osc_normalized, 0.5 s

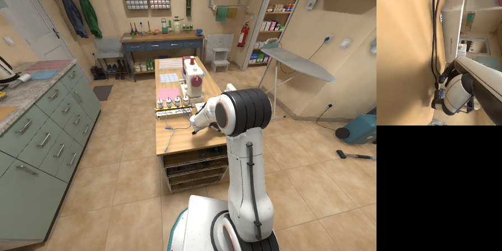R 647 -5 12, 0 -80 -60, 100 0 0, 11, tips 24 43 155, 25 90 156, 9 61 105, -14 57 94, -30 55 85. Camera 20 169 686, 67 10 -74, 16 -99 0

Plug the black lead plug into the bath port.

[0.002, -0.002, -0.024, 0.000, 0.000, 0.000, 0.84, 0.000, 0.000, 0.000, 0.000, 0.000, 0.000, 0.000, 0.000, 0.000, 0.000, 0.000, 0.000, 0.000, 0.000, 0.000]
